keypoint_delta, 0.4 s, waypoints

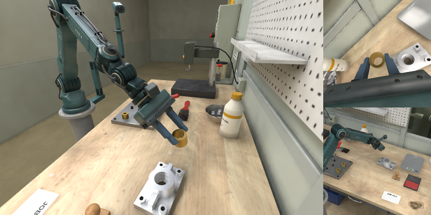R 41 261 336, 66 69 -30, -62 27 -74, 40. Camera 413, -1 47 89, 100 2 0

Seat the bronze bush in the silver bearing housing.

R460530453495499481502498502
